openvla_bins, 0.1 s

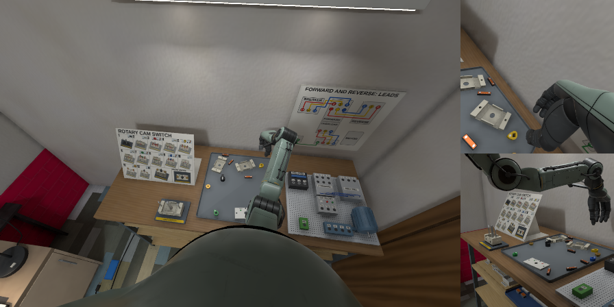R 188 -20 1027, 0 61 79, -18 -78 60, 39, tips 19 27 148, 27 85 150, 5 85 150, -16 86 146. Base. Camera 953, 0 -61 -79

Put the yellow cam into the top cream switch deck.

128 132 133 128 128 128 85 128 128 128 128 128 128 128 128 128 128 128 128 128 128 128
